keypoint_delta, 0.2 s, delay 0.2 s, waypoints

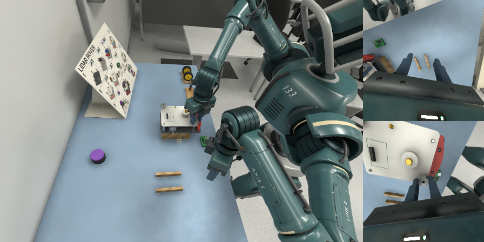R 126 547 483, 0 100 0, 85 0 52, 24. L 154 475 237, 0 100 0, -40 0 -92, 54. Base. Camera 675, 9 75 65, 99 -12 0

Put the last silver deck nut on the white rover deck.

R501499500515500523480501478 L500500500 B499500500
